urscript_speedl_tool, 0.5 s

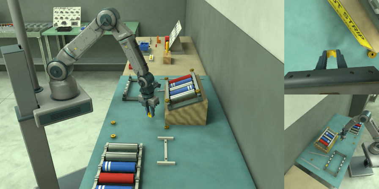R 26 745 1211, 10 99 11, 78 0 -63, 23. Base. Camera 1637, -1 46 89, 100 3 0

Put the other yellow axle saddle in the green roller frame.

speedl(in_tool([0.118, -0.202, -0.046, -0.04, 0.01, 0.31]), a=5)
rq_move(221)
set_base([0.000, 0.000, 0.000])
